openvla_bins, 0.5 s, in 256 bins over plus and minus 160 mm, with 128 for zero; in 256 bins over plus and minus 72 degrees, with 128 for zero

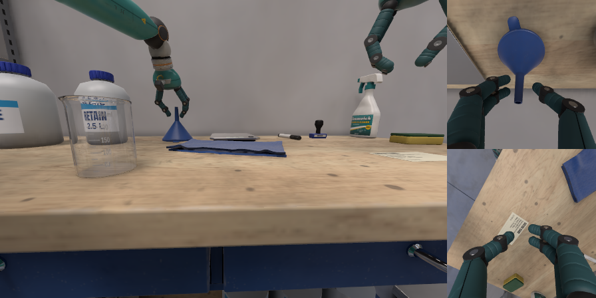R 311 -153 255, 0 98 18, -68 -13 72, 23, tips 0 -21 146, 12 19 147, -12 19 147. L -182 -138 560, 4 78 62, -100 0 7, 36, tips 0 27 146, 12 -26 147, -12 -26 147. Camera 966, 0 -98 -17

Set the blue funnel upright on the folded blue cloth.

128 128 128 128 128 128 46 128 128 128 128 128 128 128 128 128 128 129 128 128 128 128 39 128 120 128 128 136 128 128 134 128
